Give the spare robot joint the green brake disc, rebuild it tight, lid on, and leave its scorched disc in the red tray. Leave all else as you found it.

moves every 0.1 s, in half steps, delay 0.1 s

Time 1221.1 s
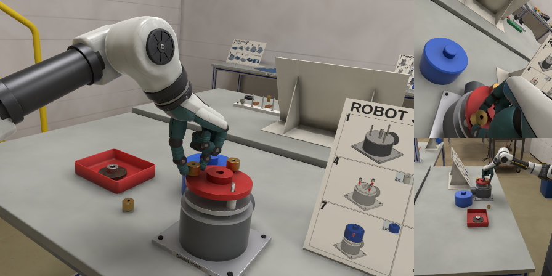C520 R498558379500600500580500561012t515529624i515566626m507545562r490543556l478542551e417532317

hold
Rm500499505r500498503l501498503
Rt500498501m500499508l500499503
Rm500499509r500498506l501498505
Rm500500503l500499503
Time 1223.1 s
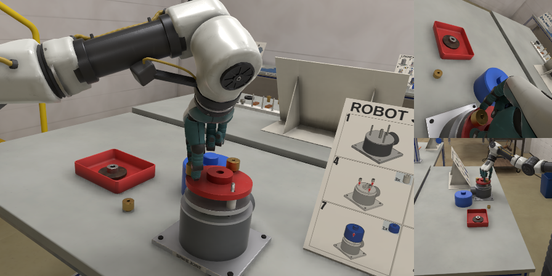C520 R497558379500600499486501599018t514524625i515570626m506543574r490541566l478540559e427518348

hold
hold
hold
Rt500506500i500494500
hold
Rt500506500i500494500
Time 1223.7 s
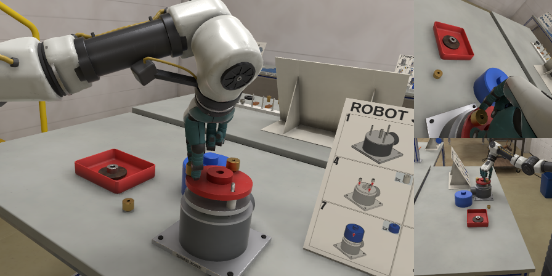C520 R497558379499600499486500599015t515526625i515568626m506543574r490541566l478540559e427517348

Rt501503499i501495499r500500499
Rt501506498i501491497m500500498r500500497l501500498
Rt501511497i502487496m500500497
Rm500500497r500500497l501500497
Rt501511496i502487496m500500497r500500497
Rm500500497l500500498
Rm500500497r500500497l500500498
R494496499500506498500m500500497l500500498
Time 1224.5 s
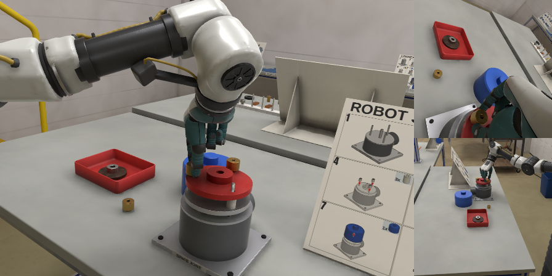C520 R498558379499600499486500599009t515531623i515565625m506543569r490540561l479540555e427517348

R494494497500522498500m500500497r500501497l500501498
R494494497500536500500
R492494497500544500500t502511497m500500497r500501497l500501498
R494494499500544500500
R494494499500556500500
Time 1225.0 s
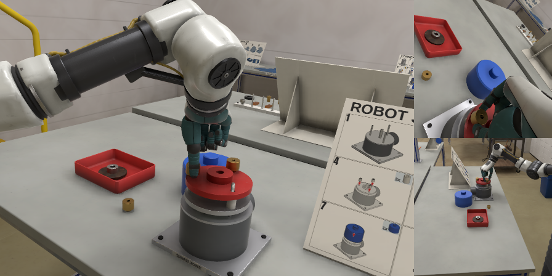C520 R498558379500600499510501600009t514531623i515565625m506544565r490541557l478541552e424526338

R496494498500572500500m500501499r500501499l500501499
R494494501502584500500
R494494501502590498500
R494494501502584498500
R496494500502556498500
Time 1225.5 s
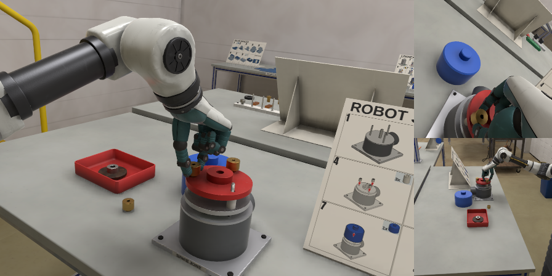C520 R498558379499600499568501574009t514531623i515565625m506544563r490542556l478542551e418530319

R496494502502526500500
R496494500500506500500
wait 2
Rt502505499i501494499
Rt500501500i500500501
Rt500498500i500502500
R498494500t500497500i500503500
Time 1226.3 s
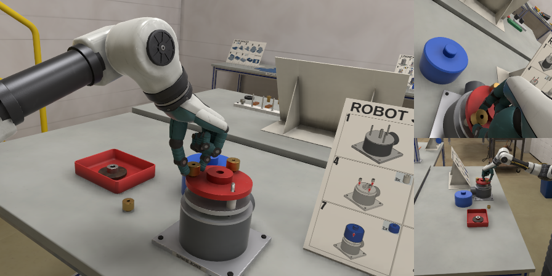C520 R498558379500600500580500561010t514530623i515566626m506544563r490542556l478542551e417532317

Ri500502499
hold
Rt501498500m500500502r500499502l500499501
Rt501497500i500501500m500499506r500500504l501498503
Rt501497501m500500506r500499503l501498506
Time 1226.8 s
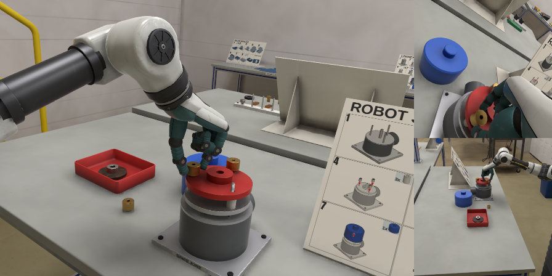C520 R498558379500600500580500561015t514527623i515569625m506544564r490542557l478541552e417532318

Rm500500506r500499506l500500504
R496498500500482500500m500500505l500499502
R496498500500448500500m500499504r500499505l500500502
R498496498500422500500m500500502r500500502
R500494498500412500500t501499500m500500502r500500502l500500502
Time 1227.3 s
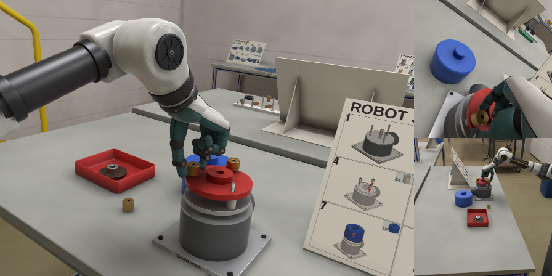C520 R498558379499600499565501576017t515524624i515570625m507543573r490540565l478540557e417531318

R498496500500412500500
R496496502500426500500
R494496503500444500500l501500501
R494496499500456498500
R496496498500458498500
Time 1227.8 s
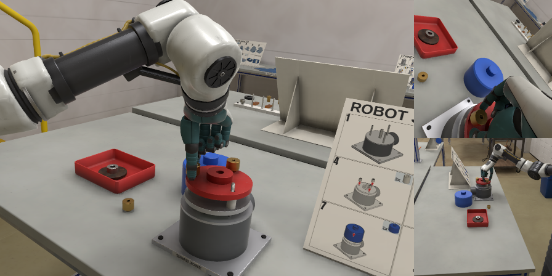C520 R498558379499600500508501600018t515523624i515570625m507543574r490540566l479539559e423527335

R496496498500460500500
R494494501500472500500
R492494501
hold
hold
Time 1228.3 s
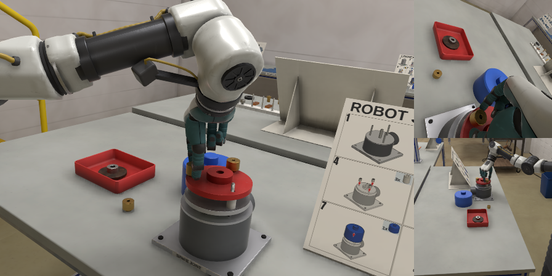C520 R498558379500600500485500599018t515523624i515570625m507543574r490540566l479540559e427516349

hold
Rt500505500i500497500
Ri500496500
hold
Rt500504500i500496500
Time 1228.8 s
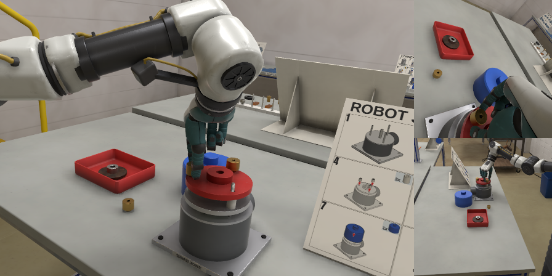C520 R498558379500600500485500599013t516527624i515567625m507543574r490540566l479540559e427517349

Rt500501500i500499500
Rt500505499i501494499m500500498r500500498l500500499
Rt500510497i501489497m500500497r500500497l500500497
Rt501512496i502487496m500500497
Rt501513496i502486496m500500497r500500497
R492496499m500500497r500500497l500500498
Rm500500497l501501498
Rm500500497r500500497l501501498
R494496499500502500500m500500497l500501498
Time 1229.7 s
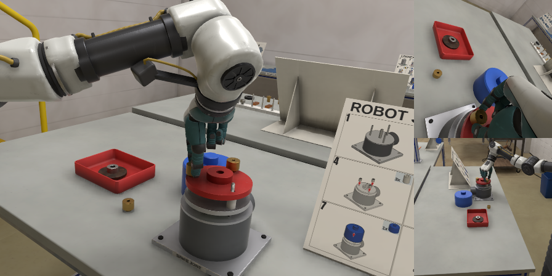C520 R498558379500600500485500599008t515531624i516565625m507543569r490540561l479540555e427517348

R494496497500516500500m500500497r500501497l500500498
R494496497500530500500
R494496497500540500500t502512497m500500497r500501498l500500498
R494496499500542500500
R494496499500546500500
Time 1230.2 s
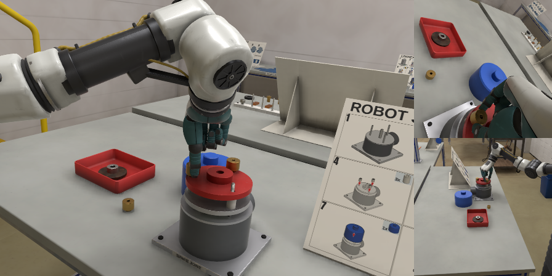C520 R498558379500600500502500600008t515532624i516565625m507543565r490541558l479541552e425524340

R496496498500560500500m500502499r499501499l500501499
R494496499500578500500
R494496499500588498500
R494496501500590498500
R496496500502574500500
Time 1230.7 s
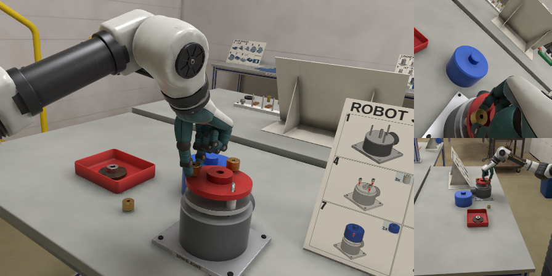C520 R498558379499600499555501584009t515532624i516566625m507545563r490542556l478542551e419530320

R496496500502544500500
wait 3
Rt502506498i501492498
Rt500501500i500499500
Rt500498500i500502500
Rt500496500i500504500
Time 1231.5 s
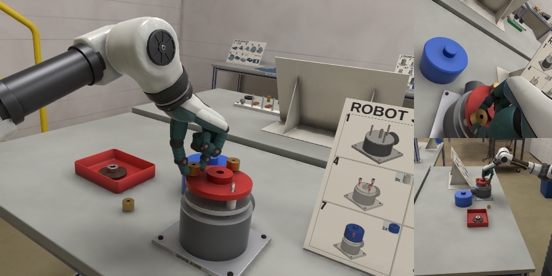C520 R498558379499600500580501561010t515531624i516566625m507545563r490542556l478542551e417532317

hold
hold
Rt500496500m500499505r500500502l500499501
Rm500499506r500499506l501498505
Rm500500506r500500505l500499504
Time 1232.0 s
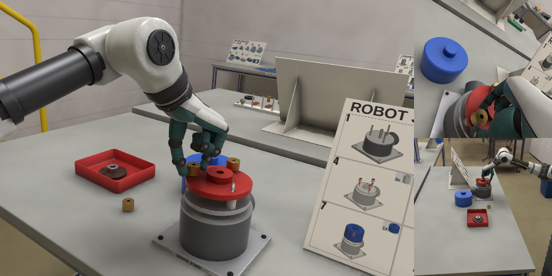C520 R498558379499600500580501561016t515527624i516570625m507545564r490542557l478541551e417532317

Rm499500506r500499503l500499503
R496496502500484500500m499499505r500500502l501498503
R496496502500452500500i499500500m500500502r500500502
R498496500500424500500m500500502r500500502
R498496498500412500500m500500502r500500502l500500501
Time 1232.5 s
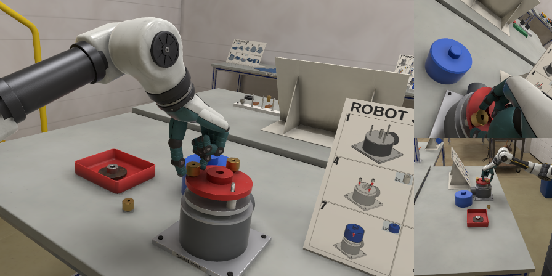C520 R497558379499600499571501571018t515524624i516570625m506544572r490541563l479538557e417531318

R496496500500412500500t500499501m500500502r500500502
R496496504502424500500m500500501r500500502l500501501
R494496505502440500500
R494496501500452498500r500499501l500501501
R496494498498456498500
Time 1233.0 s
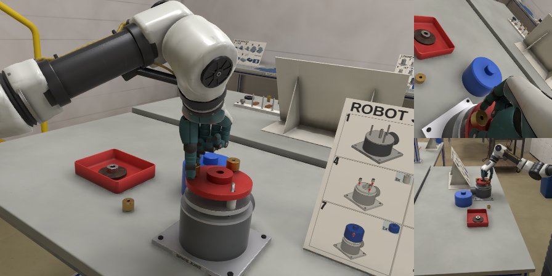C520 R497558380499600500512500599019t515523625i515570625m506544574r490541566l479539559e423527335

R496494498500460498500
R492494503500474500500
hold
hold
hold
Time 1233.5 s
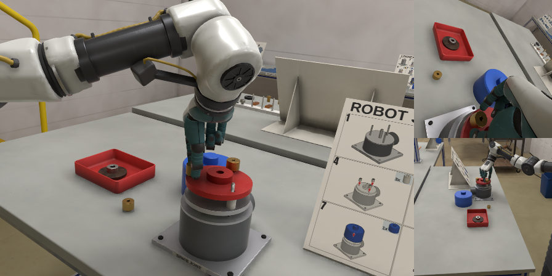C520 R497558380499600500485500599019t515523625i515570625m506544574r490540566l479539559e427517349

R494496497t500507500i500495500
hold
Ri500495500
Rt500503499i500497499
Rt501508497i501493498m500500499r500500498l500500499
